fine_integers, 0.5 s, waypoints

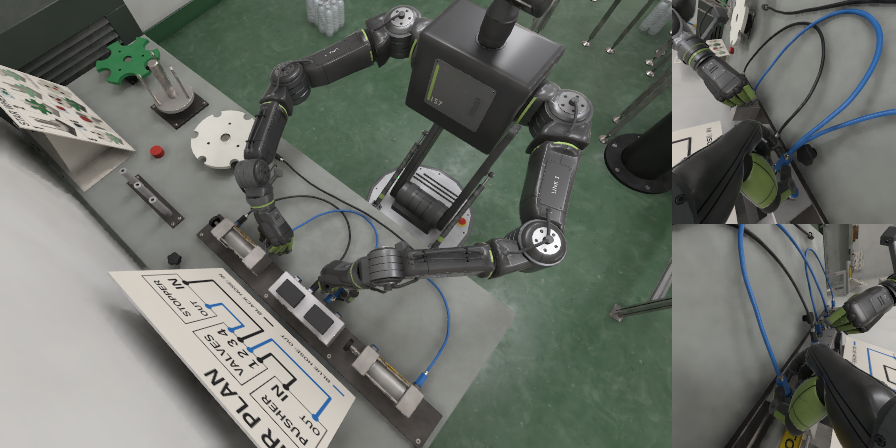R 665 -141 38, 59 -2 -81, -17 97 -15, 2, tips 23 34 106, 18 57 109, 7 45 63, -10 43 56, -22 42 51. L 639 72 60, 45 19 -87, 0 98 21, 3, tips 18 -33 106, 18 -58 108, 7 -45 63, -10 -43 56, -22 -42 51. Base. Camera 748 200 885, -28 -28 -92, -66 75 -3
66453,-14070,3806,-2794,24960,-1257,188,2298,3446,10645,1830,5735,10902,666,4534,6268,-997,4337,5594,-2163,4215,5070,63894,7235,5953,600,26655,2813,308,1831,-3342,10643,1829,-5813,10793,655,-4487,6259,-1023,-4299,5573,-2193,-4211,5055,0,0,0

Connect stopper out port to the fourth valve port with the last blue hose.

66168,-14102,3798,-2798,24939,-1261,916,2266,2781,10633,1743,6456,10813,667,4483,6373,-1006,4340,5585,-2120,4214,5081,63873,7224,5977,599,26658,2815,0,1876,-4410,10112,2033,-4669,10136,652,-4485,6268,-1071,-4361,5487,-2146,-4216,5067,-19,-2,-2
